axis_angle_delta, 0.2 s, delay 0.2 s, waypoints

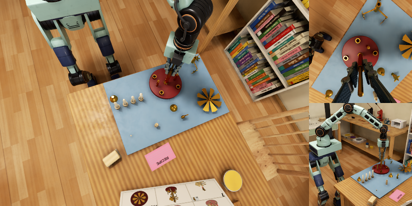R 501 354 153, 0 1 -100, 63 78 0, 17. Base. Camera 737 123 701, -22 19 -96, 36 93 10

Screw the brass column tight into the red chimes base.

position: 0.0 -0.1 0.0; rotation: -0.02 0.00 -1.00 26.0; gripper: 0.0
base: 0.0 0.0 0.0
